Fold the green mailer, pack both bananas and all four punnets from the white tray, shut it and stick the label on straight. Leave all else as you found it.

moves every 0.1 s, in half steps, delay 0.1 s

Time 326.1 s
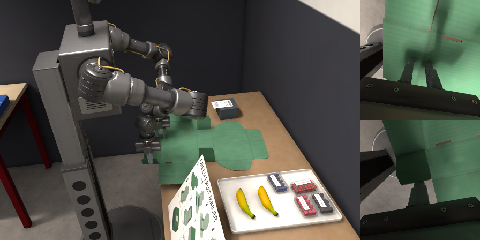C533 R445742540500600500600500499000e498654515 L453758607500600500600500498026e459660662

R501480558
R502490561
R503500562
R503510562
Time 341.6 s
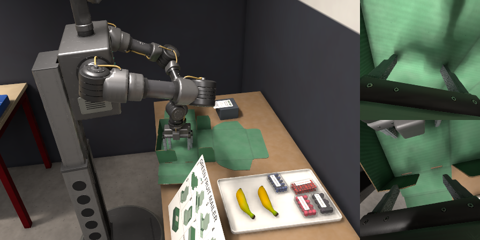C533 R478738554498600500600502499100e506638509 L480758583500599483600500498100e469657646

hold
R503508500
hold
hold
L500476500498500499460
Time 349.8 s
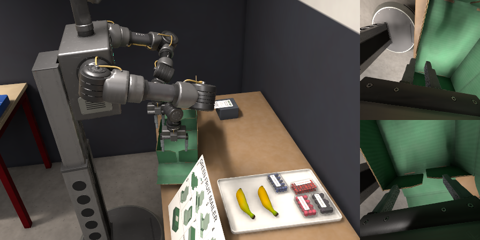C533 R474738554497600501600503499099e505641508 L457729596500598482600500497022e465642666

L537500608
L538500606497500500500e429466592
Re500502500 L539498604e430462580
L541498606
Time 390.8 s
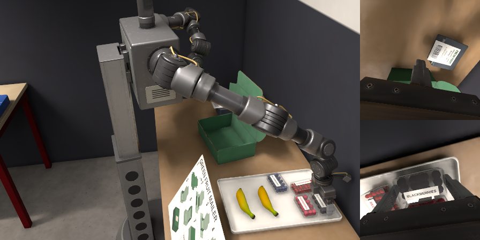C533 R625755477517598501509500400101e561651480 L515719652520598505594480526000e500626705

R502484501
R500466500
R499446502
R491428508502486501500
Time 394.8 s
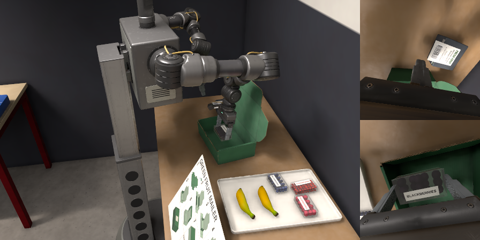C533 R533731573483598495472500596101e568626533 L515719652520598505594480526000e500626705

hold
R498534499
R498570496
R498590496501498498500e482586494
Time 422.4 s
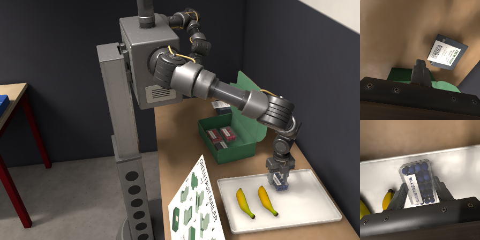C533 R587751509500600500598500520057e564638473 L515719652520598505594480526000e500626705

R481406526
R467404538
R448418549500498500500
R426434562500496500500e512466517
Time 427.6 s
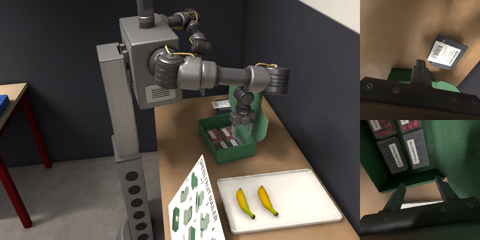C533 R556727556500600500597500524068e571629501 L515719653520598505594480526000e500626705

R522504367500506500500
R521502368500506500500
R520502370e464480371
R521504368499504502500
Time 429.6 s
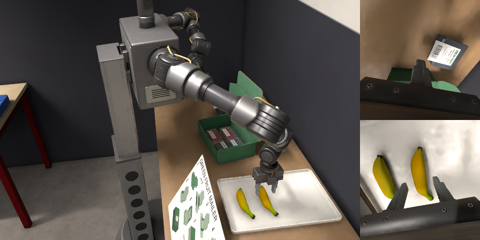C533 R568747486500600500599500516057e551632447 L515719652520598505594480526000e500627705

R500532500
R500530500
R500528500
R499526502
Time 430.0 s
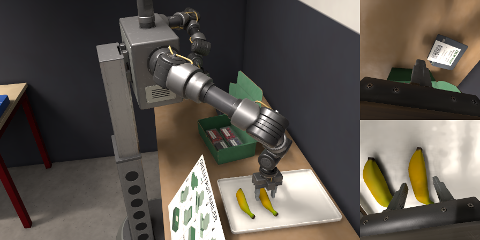C533 R568754486500600500599500516057e551637449 L515719652520598505594480526000e500626705

R500516500
hold
hold
hold
R500500500500500500495
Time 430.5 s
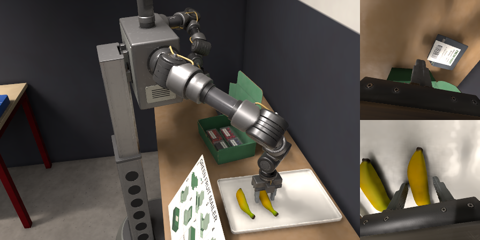C533 R568757486500600500599500516057e551639450 L515719652520598505594480526000e500626705

hold
R500500500500500500495
R500500500500500500495
R500500500498500499495
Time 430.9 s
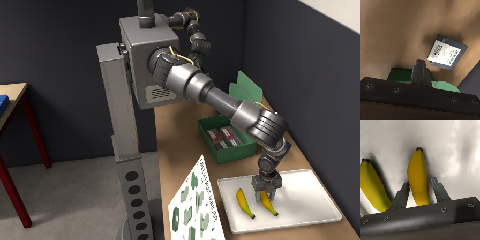C533 R568757486500600500599500516047e551639451 L515719652520598505594480526000e500626705

R499500502500500500495
R499498502500500500495
R500498500500500500495
R500500500500500500495
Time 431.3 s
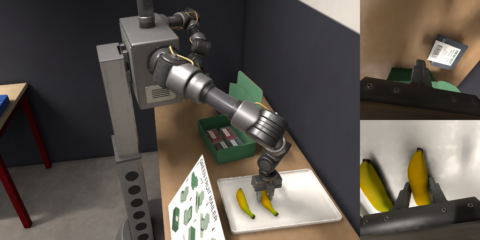C533 R568757487500600500599500516040e551639451 L515719652520598505594480526000e500626705

R501500498500500500495
hold
R500500500500500500495
R497492500
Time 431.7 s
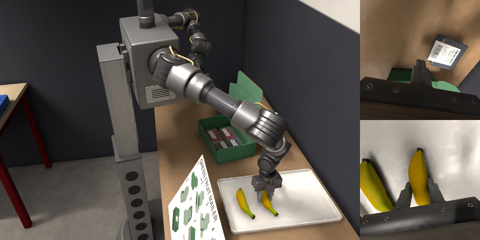C533 R568757486500600500599500516035e551639451 L515719652520598505594480526000e500626705

R497480500500500500505
R498456506e503470490
R497428518e506454489
R495408534e507448490
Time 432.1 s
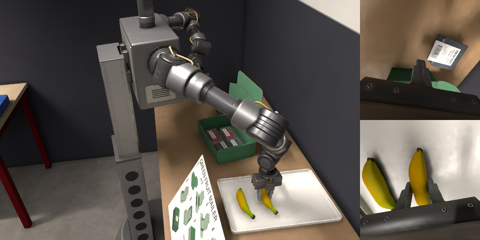C533 R567753487500600500599500516034e551636449 L515719652520598505594480526000e500627705

R491408548500500500505e512456501
R486422569e526466525
R482438594499496502500e544478555
R478458616499494502500e557492588
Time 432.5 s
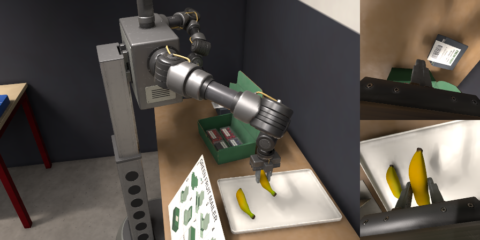C533 R565735496501600500599499515034e554627449 L515719652520598505594480526000e500627705

R478478626499494502500e559502604
R477490628500494500500e554510615
R477494628500494500500
R477494628500494500500
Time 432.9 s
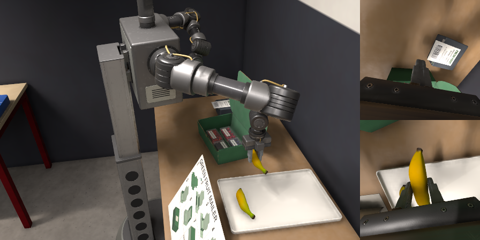C533 R560729524500600500598500520033e567628476 L515719653520598505594480526000e500627705

R477494628502494501500
R477494630502494501500e519506632
R480494627500496500500
R480492627500496500500
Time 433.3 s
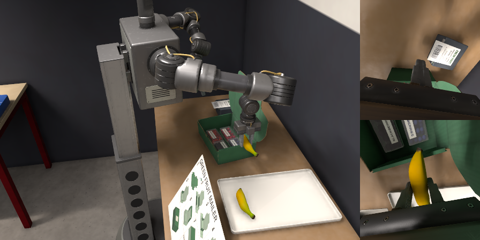C533 R556728548500600500597500524033e571630497 L515719652520598505594480526000e500626705

R477494628500494500500
R476498622501494498500
R475504616501496498500
R476514602e471510598
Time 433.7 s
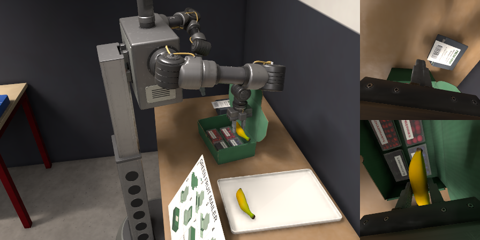C533 R551727574500600500596500527033e569631523 L515719652520598505594480526000e500626705

R478522586500498500500
R484520558
R492510527
R499500504
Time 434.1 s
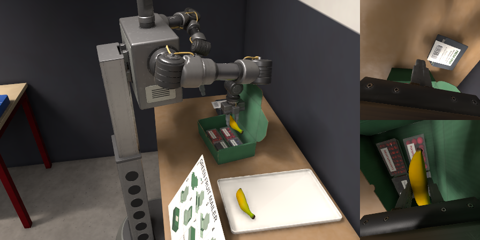C533 R547731592500600499596501529033e563634541 L515719653520598505594480526000e500626705

hold
hold
R500540500
R500576500
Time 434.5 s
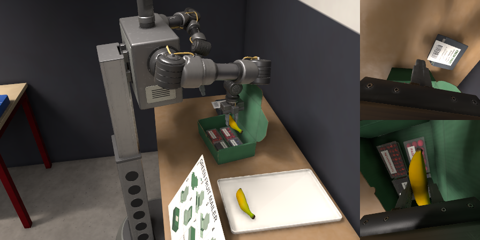C533 R547731593500600500596500529033e562636542 L515719652520598505594480526000e500626705

R498580499
R501560498503500500500
R500544497
R500532497
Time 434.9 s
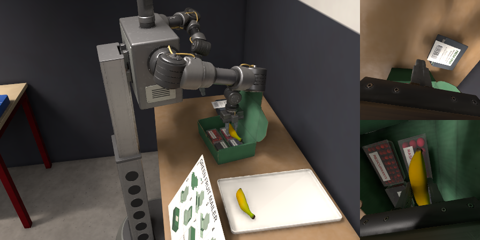C533 R547745593500600500596500529033e559645542 L515719653520598505594480526000e500626705

R500518500
hold
hold
hold
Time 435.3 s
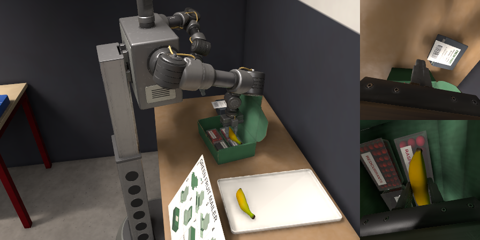C533 R547750593500600500596500529033e558648542 L515719652520598505594479526000e500626705

R500500500
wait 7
R500500500500500500524
hold
hold
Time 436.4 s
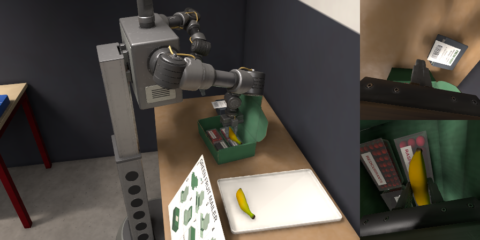C533 R547750593500600500596500529035e558648542 L515719652520598505594480526000e500626705

hold
R498494499
R498472499
R500446497
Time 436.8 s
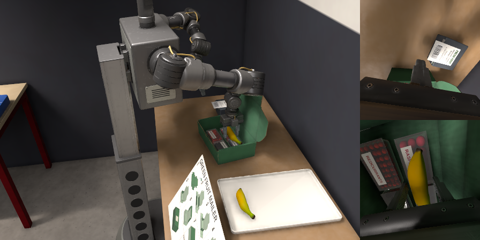C533 R547749593500600500596500529057e558647542 L515719652520598505594480526000e500626705

R500422493
R501410478500502500500
R501420446
R500444413497504500500e536458425
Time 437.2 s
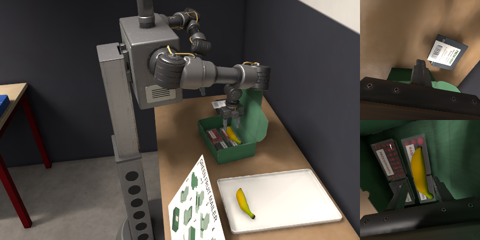C533 R547733590500600501596500528057e565636535 L515719653520598505594480526000e500627705

R500474387499504502500e532476404
R496494372499504502500e524492391
R494504368499504502500e516502382
R494504368500504500500e508498379
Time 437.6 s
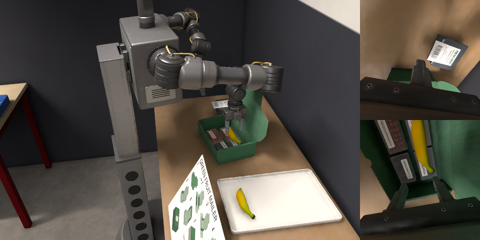C533 R547727570500600500597500526057e569633519 L515719652520598505594480526000e500627705

R494504371500504500500
R494502371499504502500
R494504371499504502500
R496502372500504500500
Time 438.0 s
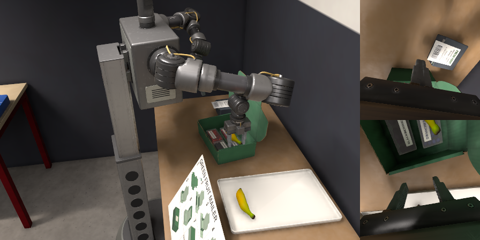C533 R546728542500600500597500523057e570633493 L515719652520598505594480526000e500627705

R494502371500504500500
R493502372499504502500e448484363
R493508372499504502500e434484368
R497518378500504500500e424486375
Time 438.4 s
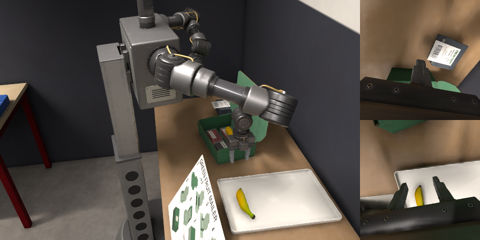C533 R545729515500600500598500520057e561631463 L515719652520598505594480526000e500627705

R497530390e422496394
R497538408
R497546420
R498544436
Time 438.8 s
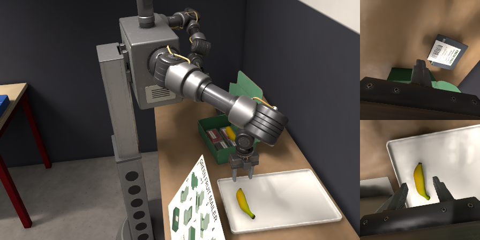C533 R544735490500600500598500518057e543630438 L515719652520598505594479526000e500626705

R499528462
hold
hold
hold
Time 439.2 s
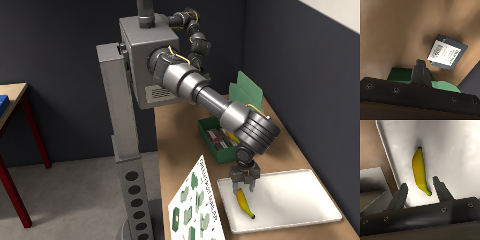C533 R544741483500600500598500518057e540631435 L515719652520598505594480526000e500626705

hold
hold
R499526502500502500500
R499552502498504499500
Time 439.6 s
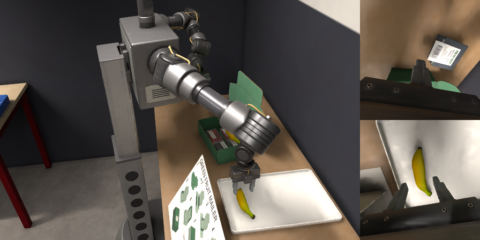C533 R544740484500600500598500518057e540631435 L515719652520598505594480526000e500626705

R500552500
R500538500
R499532502
R497530500
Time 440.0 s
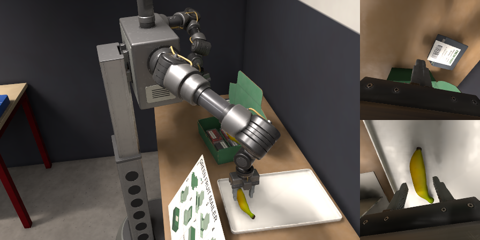C533 R544750484500600500599500517057e541637438 L515719652520598505594480526000e500626705

R498528499
R500526500e506514512
R499516502e507506508
hold
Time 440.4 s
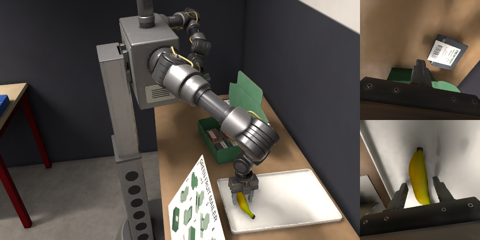C533 R544756484500600500599500517057e542641441 L515719652520598505594480526000e500627705

hold
hold
R500500500500500500495
hold
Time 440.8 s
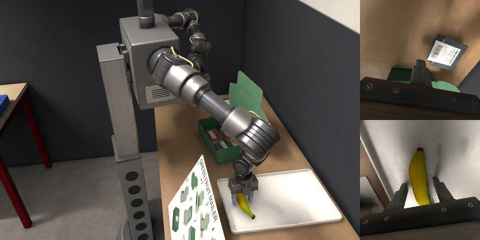C533 R544757484500600500599500517057e542641441 L515719652520598505594480526000e500627705

R500500500500500500495
hold
R500500500500500500495
hold
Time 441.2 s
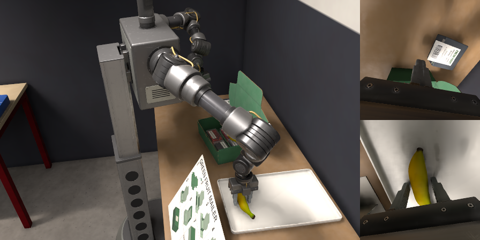C533 R544757484500600500599500517049e542641441 L515719652520598505594480526000e500627705

R500500500500500500495
hold
R500500500500500500495
hold
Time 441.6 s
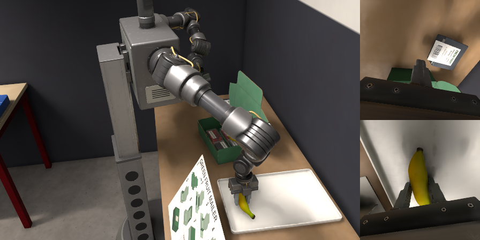C533 R544757484500600500599500517035e542641441 L515719652520598505594480526000e500627705

R500498500500500500495
hold
R500492500500500500495
R500480500
R498458506500500500505
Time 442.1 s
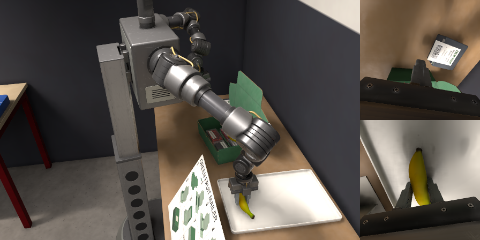C533 R544756484500600500599500517033e542641441 L515719652520598505594480526000e500627705

R498430516
R494414531
R494410545
R492422567e548470539
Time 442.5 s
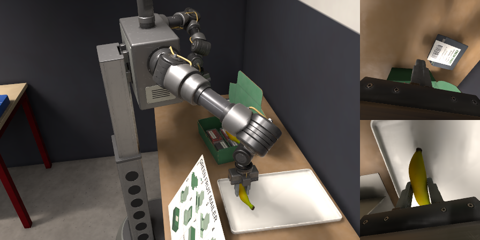C533 R543743487500600500599500517032e542634438 L515719652520598505594480526000e500627705

R489438592499496502500
R487456610499494502500
R486476622500494500505
R488488626500496500500e577514648
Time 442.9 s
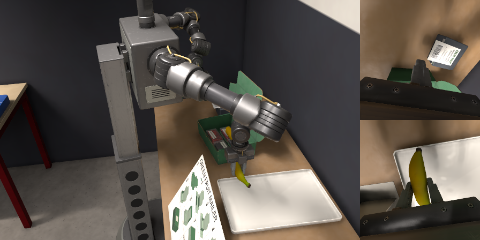C533 R541730504500600500598500519032e555631452 L515719652520598505594480526000e500626705

R485492626500496500500e565512656
R485492624500494500500e548510653
R485494624500494500500e532508651
R485494624500494500500e519504644
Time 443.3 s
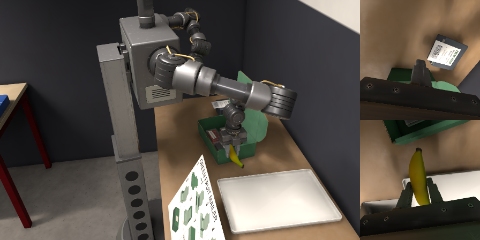C533 R538728530500600500598500522032e568634483 L515719652520598505594480526000e500627705

R484492625e511490646
R483492622502496501500e500476643
R483494622500494500500e490482633
R483498620e480494620
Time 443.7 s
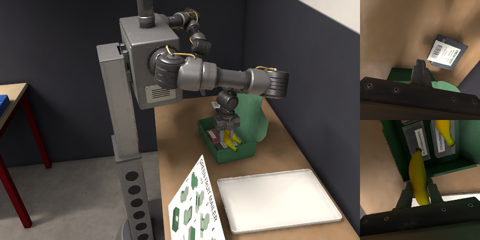C533 R535727556500600500597500525032e570632514 L515719652520598505594480526000e500627705

R482504611500496500500
R482514601
R482522584
R487520558503500500500
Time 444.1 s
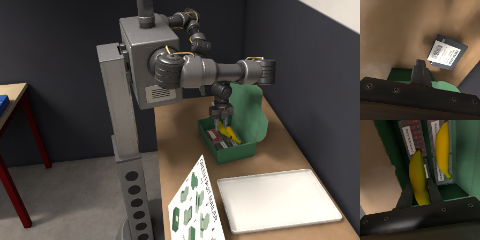C533 R530729582500600499596500528032e563634541 L515719653520598505594480526000e500627705

hold
R499502504
hold
hold
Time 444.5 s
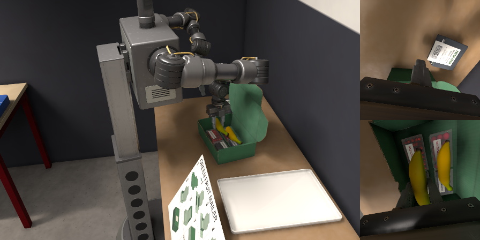C533 R529731588500600500596500528032e562636543 L515719653520598505594480526000e500627705

R500538500
R500576500
R500580500e480552503
R501560498
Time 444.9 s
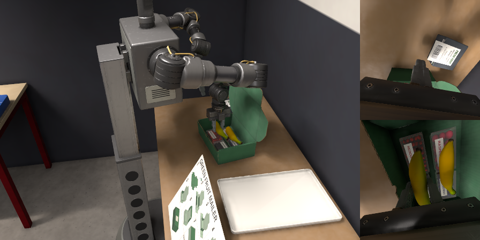C533 R529741587500600500596500528032e559644543 L515719653520598505594480526000e500627705

R500544500
R498532499
R498516499
R498506499
